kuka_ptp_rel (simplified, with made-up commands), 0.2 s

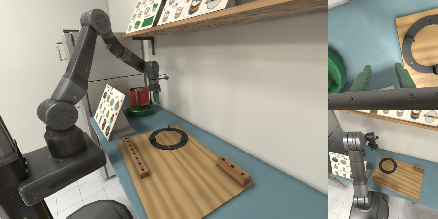R joints -9 42 79 -4 56 35, 613 4 183, 5 -6 -100, -41 -91 3, 49. Torso joints 500. Base. Camera -14 -732 520, 63 67 -39, 72 -70 -4

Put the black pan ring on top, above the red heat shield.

PTP_REL {A1 4.91, A2 1.04, A3 1.16, A4 1.37, A5 -2.20, A6 -13.06}
